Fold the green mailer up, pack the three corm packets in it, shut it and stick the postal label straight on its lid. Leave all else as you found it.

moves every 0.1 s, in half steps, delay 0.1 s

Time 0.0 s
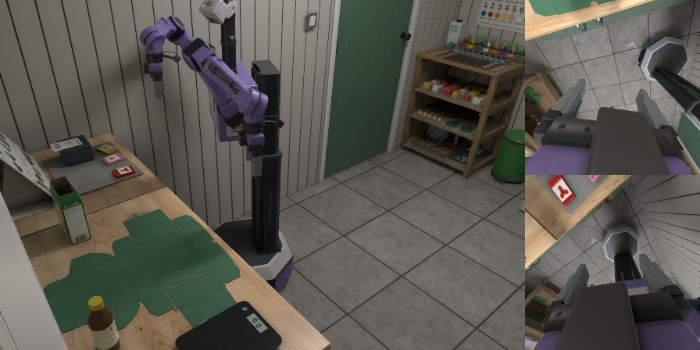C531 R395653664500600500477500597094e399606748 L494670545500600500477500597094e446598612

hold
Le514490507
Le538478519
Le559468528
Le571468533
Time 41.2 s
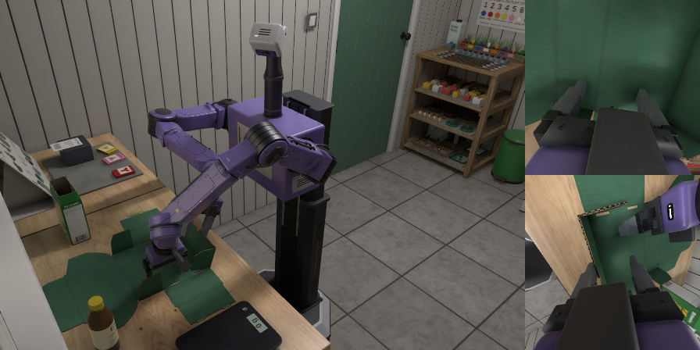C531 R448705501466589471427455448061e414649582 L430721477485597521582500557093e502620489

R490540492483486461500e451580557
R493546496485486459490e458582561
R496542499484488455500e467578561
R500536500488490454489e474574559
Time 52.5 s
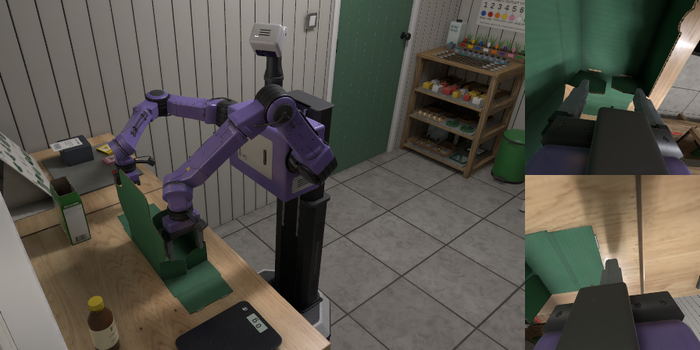C531 R384717563500600500441500580000e397656646 L445706483500600499580500560082e508602508

R497506497
R499520498
R501536498
R501540496
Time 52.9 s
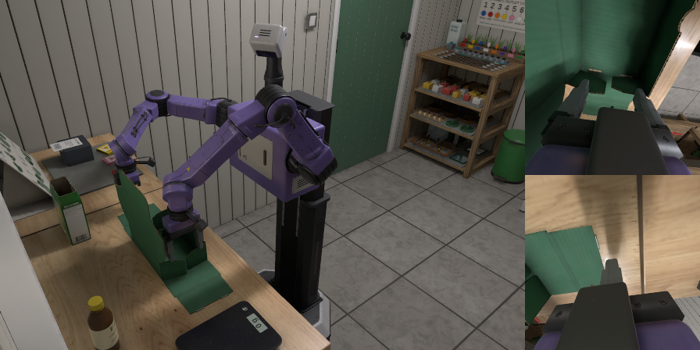C531 R385718563500600500440500580000e397656646 L445706483500600499580500560083e508602508

R501534496
R502520491
R505510488
R508504483500502500500
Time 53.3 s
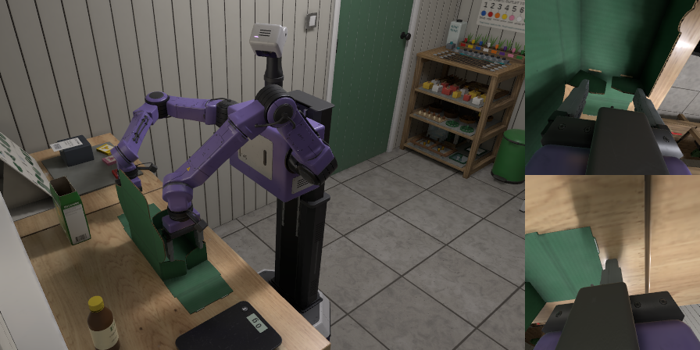C531 R385723563500600500440500580000e396658645 L445706483500600499580500560083e509602508

R507502481
R504496484e498504492
R501488489497500497500
R501474489490500492500
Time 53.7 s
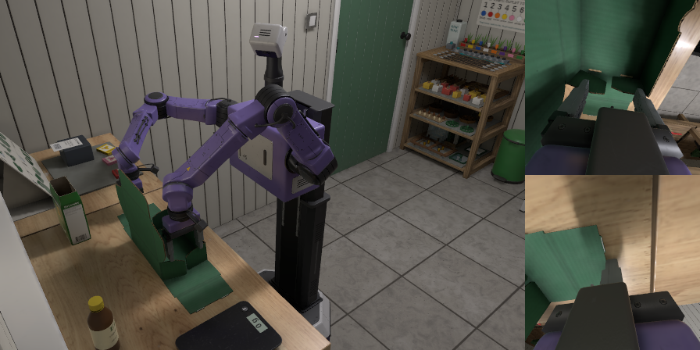C531 R387723561500600500441499581000e396657643 L445706483500600499580500560083e508602508

R505464486487500489500
R507450481487500491500
R512440476492500494500
R516430469500500500500
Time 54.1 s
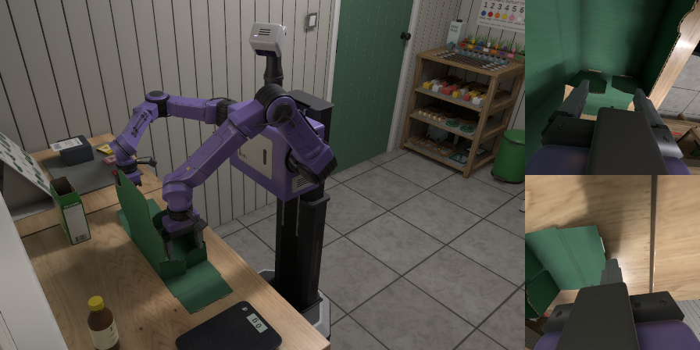C531 R387716560505600494441508581000e397657645 L445706483500600499580500560082e508602508

R523426461510500506500e496460453
R527424453520500513500e497448426
R527430453526500518500e501442413
R506454482521500517500e504458451
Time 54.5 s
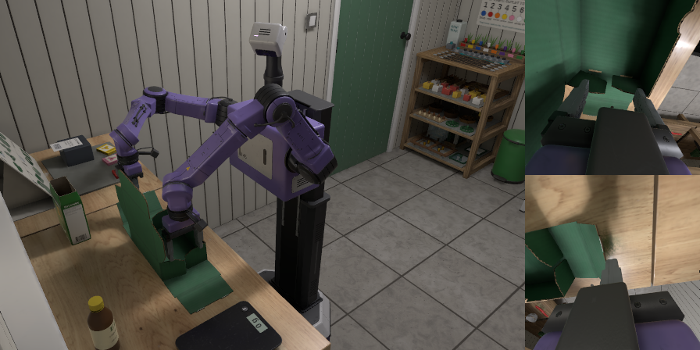C531 R392702554500600501441499581000e396650638 L445706483500600499580500560082e508602508

R477486523
R457528555499500498500
R451560563489500490500
R460588550484500486500
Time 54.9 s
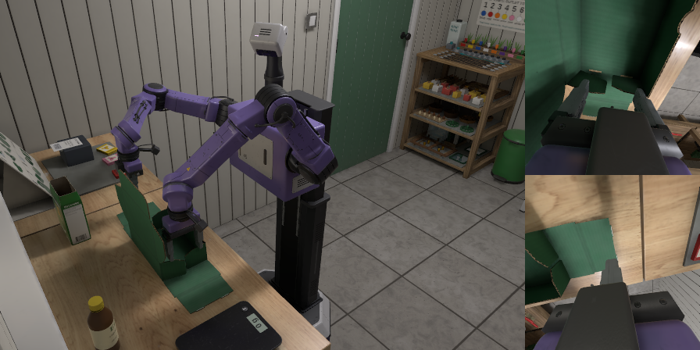C531 R389701558495600507441492580000e397645636 L445706483500600500580501560082e508602508

R472598534480500487500e506566567
R487592514485500490500
R497574503490500492500
R500544494
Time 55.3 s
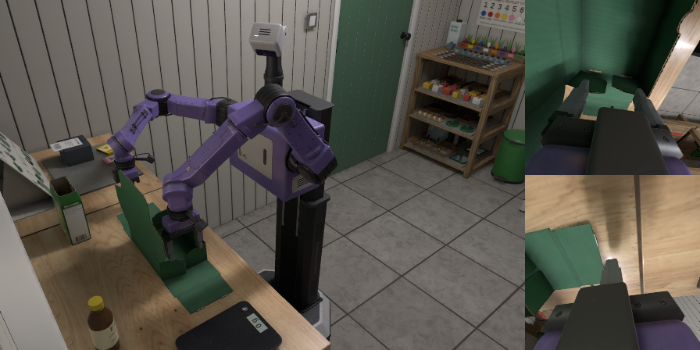C531 R384717564503600496441505581000e397656648 L445706483500600499580501560082e508602508

R498520494
hold
hold
R498514492505498505500
R501522487511498510500
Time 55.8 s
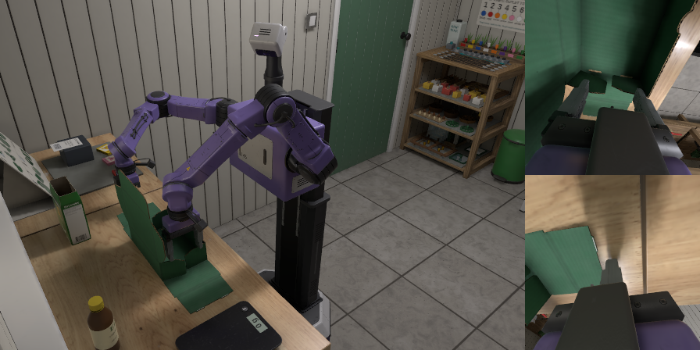C531 R385721563504600495441507581000e397658648 L445706483500600499580501560082e508602508

R502522485512498507500
R504512484
R506504484
R510504483
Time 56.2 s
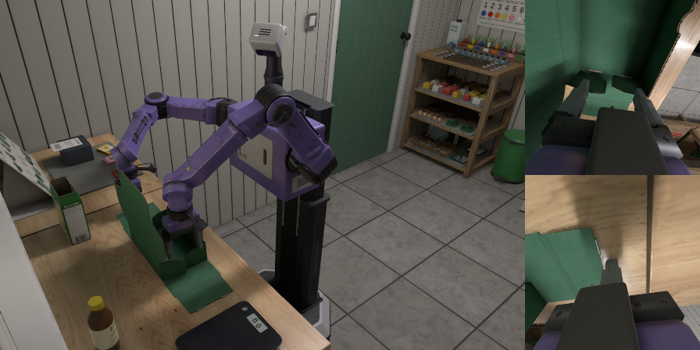C531 R385723562500600501440500580000e396658644 L445706483500600499580501560082e508602508

R508498483498500499500
R505488488495500497500
R503474489490500492500
R505464486487500489500e504502522
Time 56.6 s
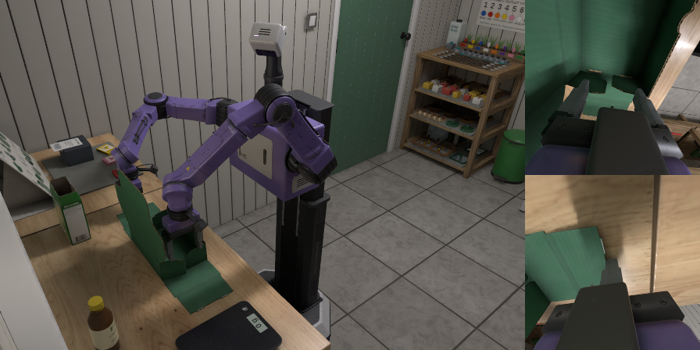C531 R387722560501600499440501580000e396657643 L445706483500600499580500560082e508602508

R507452481487500491500
R513440478492500494500
R517430471502500501500
R523424463510500508500
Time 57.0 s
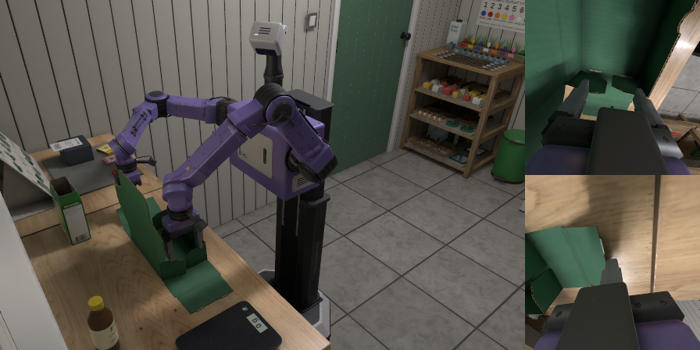C531 R388714558505600493440509580000e396656645 L445706483500600499580501560082e508601508

R529422453521500515500
R527428455526500518500e503442418
R504452484521500515500
R477486523513500509500
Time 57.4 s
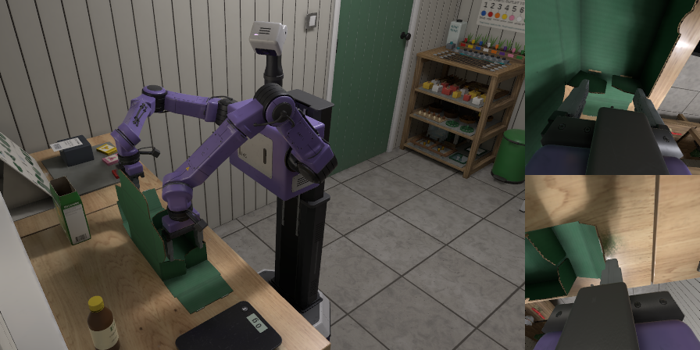C531 R393701552498600503440496580000e396646634 L445706483500600499580500560083e508602508

R456528551499500498500
R450562559489500490500
R458590551482500486500e501568581
R470600535480500487500
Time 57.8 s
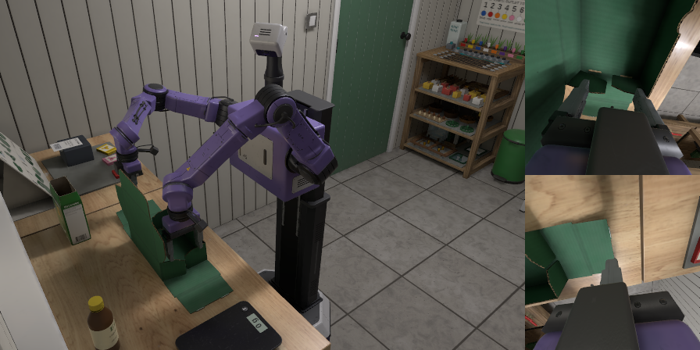C531 R388703558496600505440493580000e397648639 L445706483500600500580500560082e508602508

R486592516485500490500
R495574503490500492500
R499544496
hold
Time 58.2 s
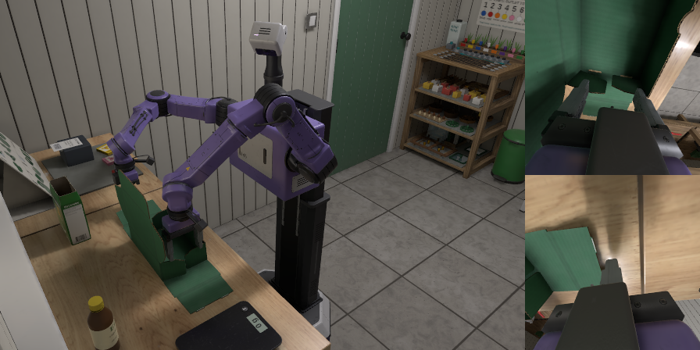C531 R384718563504600495440506580000e397657648 L445706483500600499580500560082e508602508

R499506496
hold
hold
R501512489499500498500
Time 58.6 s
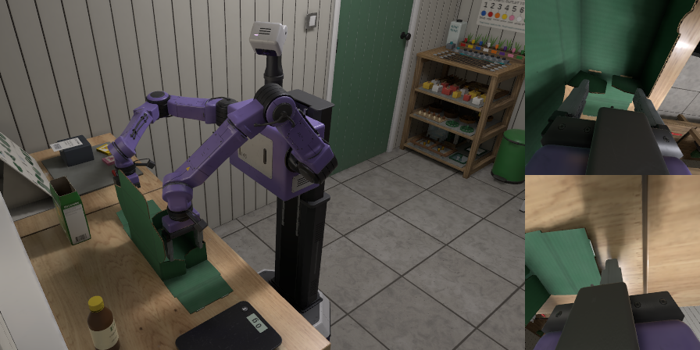C531 R385721563504600495440507580000e397658648 L445706483500600499580501560082e508602508

R504518484497500497500
R510518477492500494500
R514504474487500491500
R517480471474500480500e504512522
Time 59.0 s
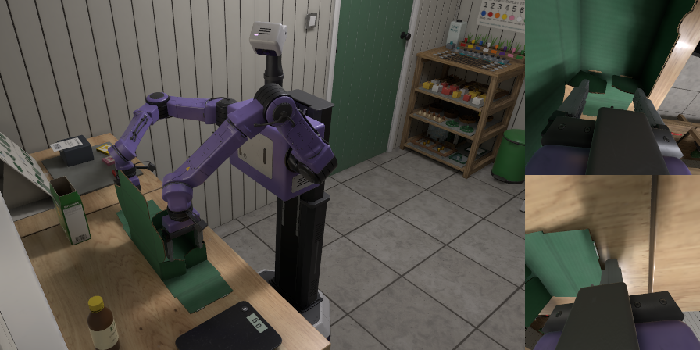C531 R386723561506599492440510580000e397659647 L445706483500600499580501560082e508602508

R517458471461500469514e513518540
R517440471451500463510
R518432468451500465530
R523432461459500470500
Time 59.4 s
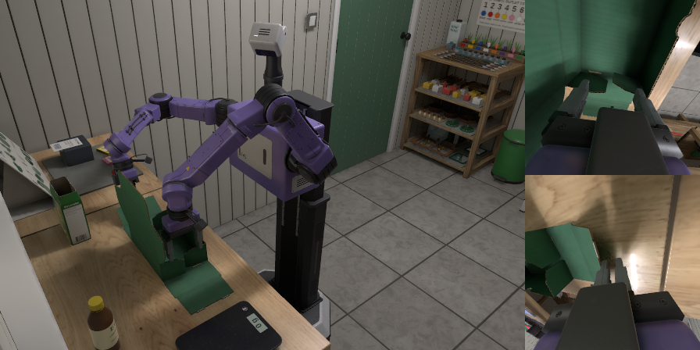C531 R389715557523592469445538574013e398661653 L445705483500600499580501560082e508602508

R525432456469500477526
R528436451487500489500
R534438448502500501511 L498520499502500501503
R536448443513500509500
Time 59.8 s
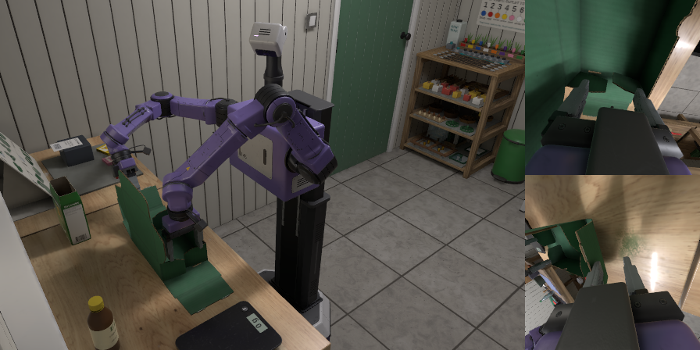C531 R394703550534583456450556566050e399661655 L445706483500600499580500560082e508602508

R540460440518500512500e482472434
R543472435518500514500e484474424
R545480430520500513500
R545492430523500515500
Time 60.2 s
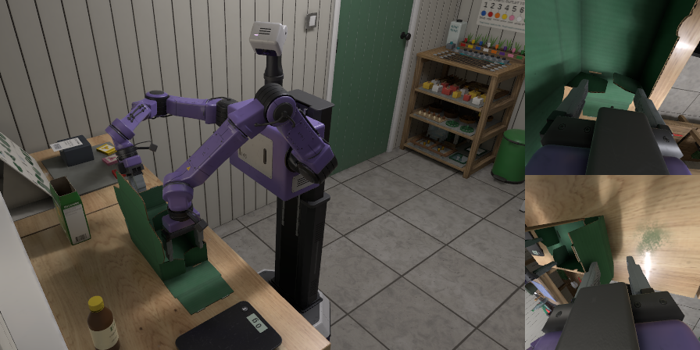C531 R402696540527589464446545572050e396655644 L445705483499600499580501560085e508601508

R544502434526500518505
R537516445526500520500
R529526453526500520500
R521534463526500520497e514482420
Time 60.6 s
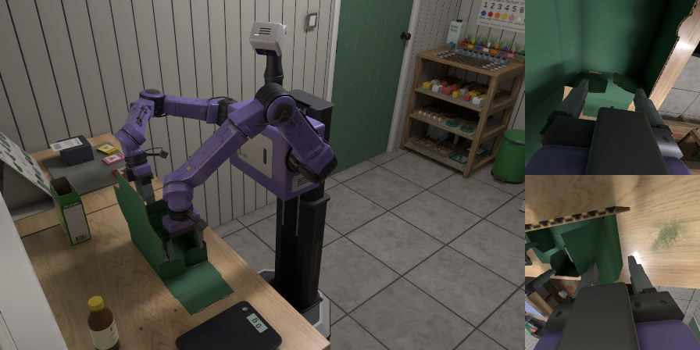C531 R410696529516596478442527577055e396648626 L445705483499600499580501560085e508601508

R515536471526500520500
R509536481528500519500
R505534486526498518500
R500526492518498512500
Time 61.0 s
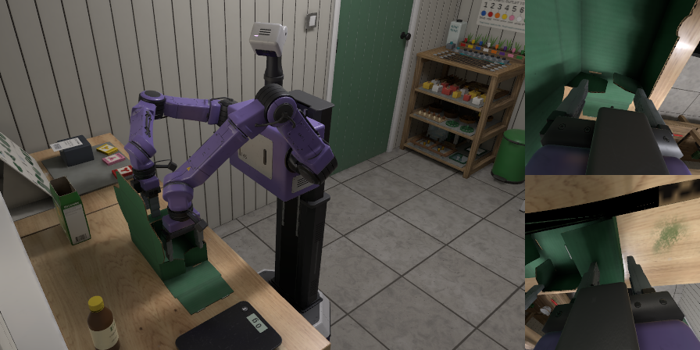C531 R413701525504600495441506580052e399644612 L445705483499600499580501560085e509602508

hold
L499520498501500498500
hold
hold
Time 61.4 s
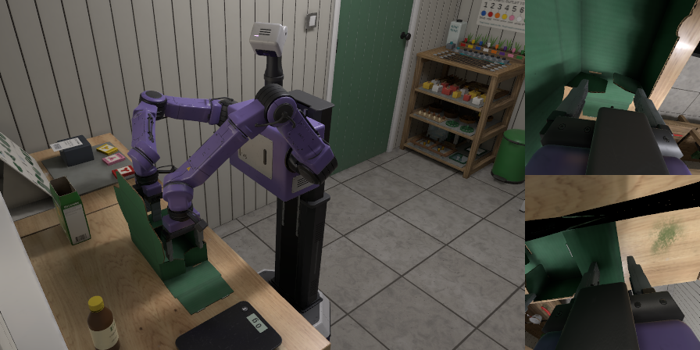C531 R413704525500600500440500580052e401643607 L445705483499600499580501560085e509602508

R499522490502500499503
R500538485502500501492
R494544493507500504500e501522481
R485536506513500509494e503512487
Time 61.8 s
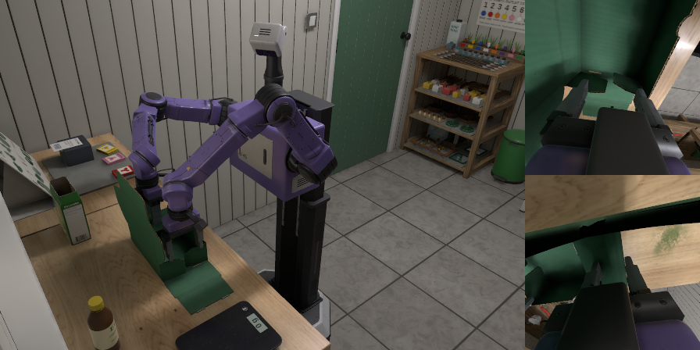C531 R413707523499600501440499580044e401644606 L445705483499600499580501560085e508602508

R483528513513500509500
R486524510510500506503
R489530507505500505500
R491540505505500503500
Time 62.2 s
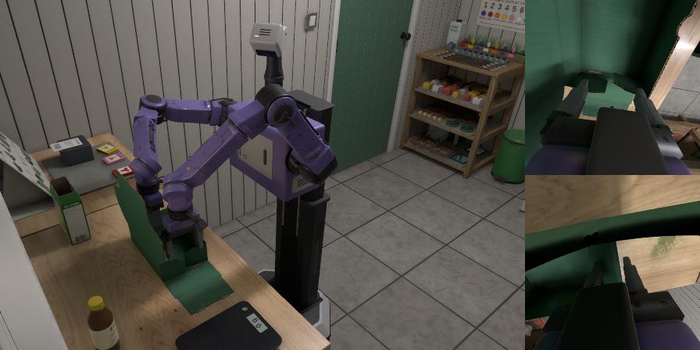C531 R412711525495600507440492580039e402645604 L445705483499600499580501560085e508602508

R493548504502500501500
R494546502499500498492
R494536502495500495500
R494524502490500492480e486528525
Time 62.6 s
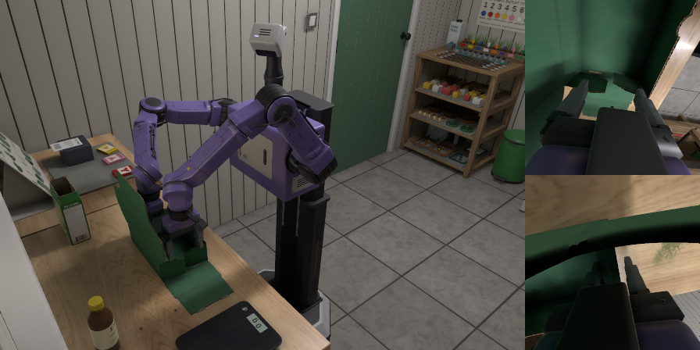C531 R411718526495600507440492580034e401648603 L445705483499600499580501560085e508602508

R489522507492500494500e486524526
R489520507497500495490
R489518507499500498490 L498520499
R489518507502500499490
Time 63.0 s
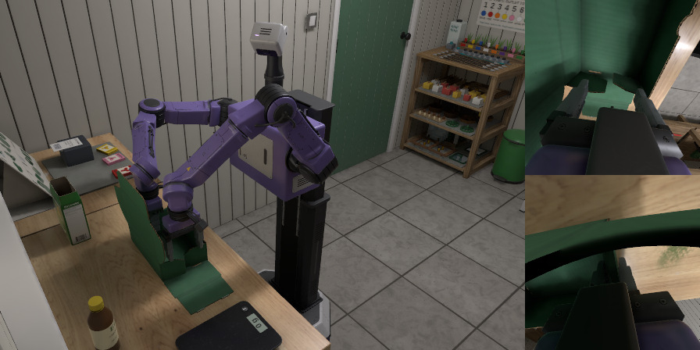C531 R411718526500600499440500580023e399651608 L445705483499600500580501560085e508602508

R491518506504500501490
R491516505505502503490 L496520499
R492516502507500502490 L498520499
R492516502507500502491
